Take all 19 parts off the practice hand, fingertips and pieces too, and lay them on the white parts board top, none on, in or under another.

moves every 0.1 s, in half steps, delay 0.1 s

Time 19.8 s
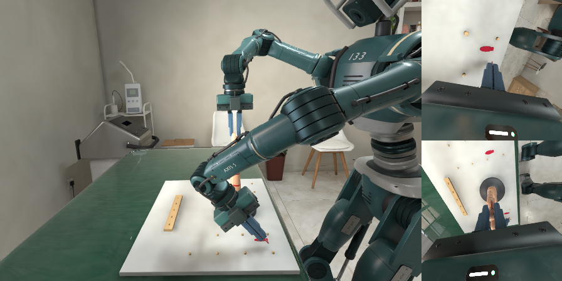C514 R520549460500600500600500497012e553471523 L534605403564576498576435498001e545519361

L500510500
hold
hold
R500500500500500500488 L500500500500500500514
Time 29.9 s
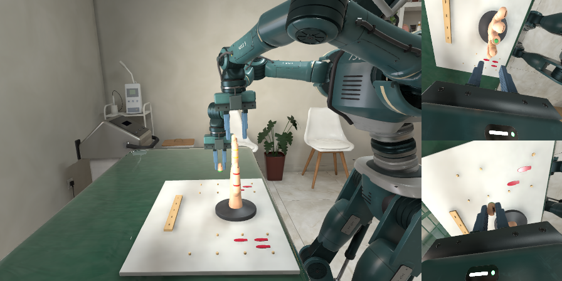C514 R508587488501600500600499497017e551494537 L521546436504600499600496497035e547477367

R494576516 L500504522500500502500
R498546510
R500514504 L500500502
R500500500
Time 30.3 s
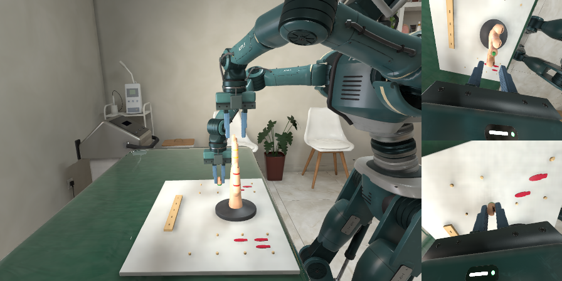C514 R507602492500600500600500498017e550505537 L521547442500600500600500497035e546477372

hold
R500502500 L500504500500500500493
R500518498 L500522500
R500534498 L498538498
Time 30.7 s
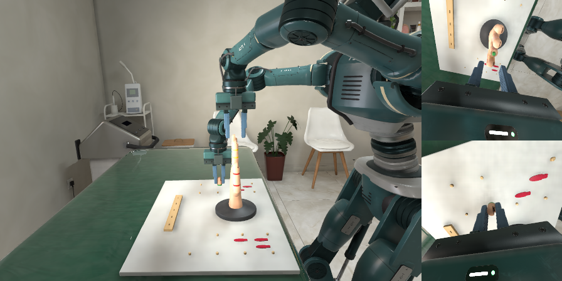C514 R507603492500600500600500497017e550505537 L521547443500600500600500497035e545477372

R500534500 L498540498
R500520500 L498526500
R500508500 L500512500
L500504500
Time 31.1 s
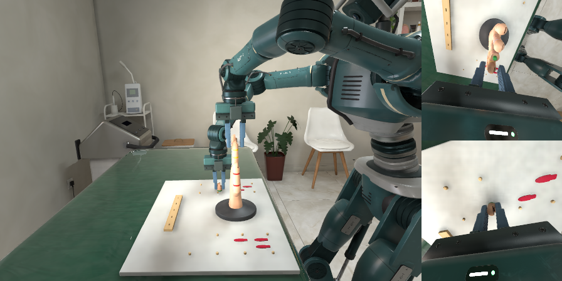C514 R507608492500600500600500498017e549509535 L521554442500600500600500497028e544481372

hold
R500502500498500500514 L500500500500500500482
R500502500498500500512
hold
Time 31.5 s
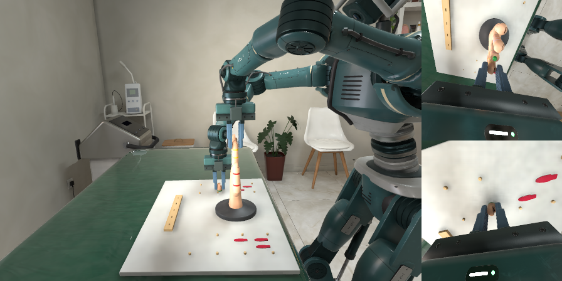C514 R507608492500600500600500498022e550509535 L521555442500600500600500497018e544481372

hold
R500496500 L500498500e502492502
R500478500 L500488500
R500454500 L498476498
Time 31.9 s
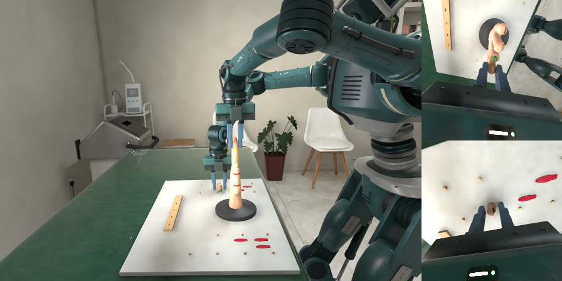C514 R507608492500600500600500498029e550510536 L521555442500600500600500497017e544480372

R504428498 L492470484
R506410494502500500506 L485482466
R512398488 L477512452
R516392480500500500500e512432510 L473542447
